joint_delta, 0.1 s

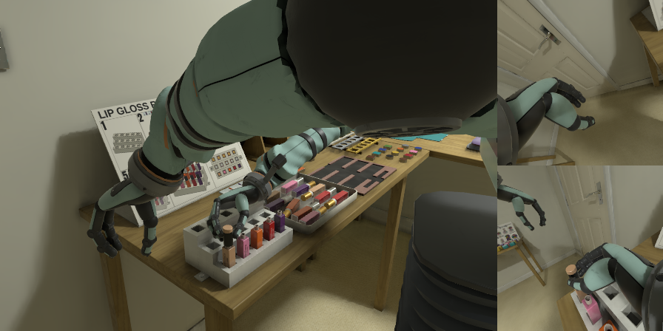R joints 66 28 -77 79 105 -9 36, 496 130 97, -33 82 -47, 93 38 1, 13, tips 13 26 104, 17 51 106, 4 51 105. L joints 94 83 -99 111 75 -63 97, 538 332 183, 0 0 -100, -97 -26 0, 30, tips 13 -18 105, 18 -60 105, 3 -61 105. Torso joints 248. Base. Camera 224 652 466, 37 -85 -37, -92 -40 0

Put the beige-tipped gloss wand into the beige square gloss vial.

R498499501499500500498488t501508498i500495498m500498499 L500500500500500500500499t500500500i500500500m500500500
